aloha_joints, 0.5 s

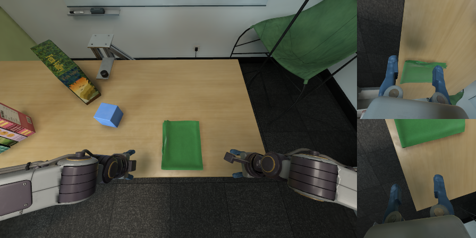R joints 141 58 48 140 59 -10 76, 307 -209 893, 20 21 -96, 98 1 21, 68. L joints 148 33 40 141 46 -10 -85, 303 176 893, 20 -6 -98, 98 1 20, 72. Torso joints 393. Base. Head 0 63. Camera 223 0 1416, 45 0 -89, 0 -100 0
[2.589, 0.578, 0.699, 2.456, 0.796, -0.173, -1.480, 1.00, 2.467, 1.018, 0.833, 2.443, 1.026, -0.173, 1.334, 0.94, 0.393, 0.000, 0.000, 0.000, -0.001, 1.100]

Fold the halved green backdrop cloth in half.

[2.611, 0.588, 0.699, 2.455, 0.803, -0.198, -1.487, 1.00, 2.488, 1.025, 0.837, 2.441, 1.040, -0.198, 1.331, 1.00, 0.393, 0.000, 0.000, 0.000, -0.003, 1.099]
